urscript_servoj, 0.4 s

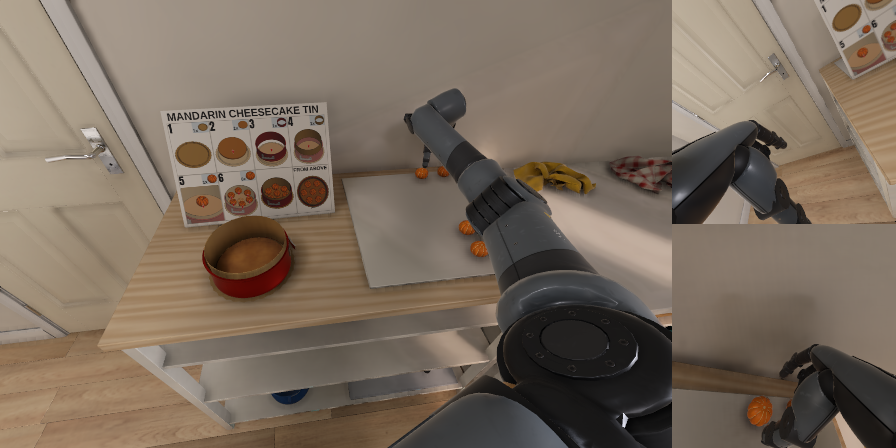R joints 52 58 -25 41 38 -63 39, 673 -665 88, 2 -2 -100, 65 -76 3, 44, tips 17 5 124, 27 88 125, 6 44 75, -13 40 67. L joints 15 91 -10 119 71 -62 38, 563 381 154, 0 0 -100, -100 0 0, 66, tips 17 11 123, 28 -100 125, 6 -44 75, -13 -40 67. Torso joints 636. Base. Head -28 43. Camera 123 -39 516, 65 -34 -68, -47 -88 0
servoj([0.8994, 1.0039, -0.4448, 0.7235, 0.6626, -1.0996, 0.6890]) # right
rq_move(138) # right
set_thumb([0.017, 0.005, 0.124]) # right
set_index([0.027, 0.088, 0.125]) # right
set_middle([0.006, 0.044, 0.075]) # right
set_ring([-0.013, 0.040, 0.067]) # right
servoj([0.2546, 1.5799, -0.1774, 2.0722, 1.2362, -1.0858, 0.6621]) # left
rq_move(79) # left
set_thumb([0.017, 0.011, 0.123]) # left
set_index([0.028, -0.100, 0.125]) # left
set_middle([0.006, -0.044, 0.075]) # left
set_ring([-0.013, -0.040, 0.067]) # left
set_torso([0.636])
set_base([0.000, 0.000, 0.0000])
set_head([-0.4890, 0.7493])

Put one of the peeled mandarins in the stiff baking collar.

servoj([0.8913, 0.9888, -0.4493, 0.7028, 0.6580, -1.0727, 0.6918]) # right
rq_move(163) # right
set_thumb([0.017, 0.011, 0.124]) # right
set_index([0.027, 0.084, 0.125]) # right
set_middle([0.006, 0.044, 0.074]) # right
servoj([0.2574, 1.5786, -0.1797, 2.0717, 1.2354, -1.0871, 0.6621]) # left
rq_move(78) # left
set_thumb([0.018, 0.010, 0.123]) # left
set_index([0.029, -0.103, 0.124]) # left
set_middle([0.006, -0.043, 0.075]) # left
set_base([0.000, 0.000, -0.0003])
set_head([-0.4875, 0.7500])
